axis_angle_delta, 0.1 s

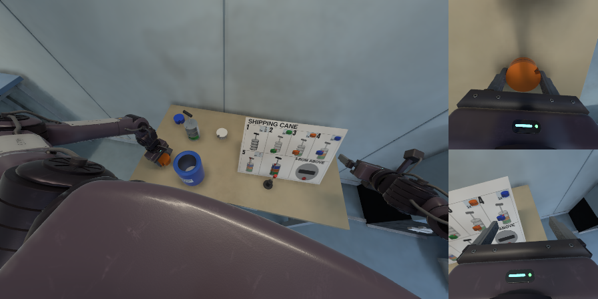R 513 -337 265, 77 0 -64, 0 -100 0, 110. L 337 471 21, 0 0 -100, -100 7 0, 66. Base. Camera 117 26 751, 47 19 -86, 37 -93 0

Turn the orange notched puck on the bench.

right position: 0.0 0.0 0.0; rotation: 1.00 0.02 -0.04 0.1
left position: 0.0 0.0 0.1; rotation: 0.00 0.00 -1.00 21.5; gripper: 5.6
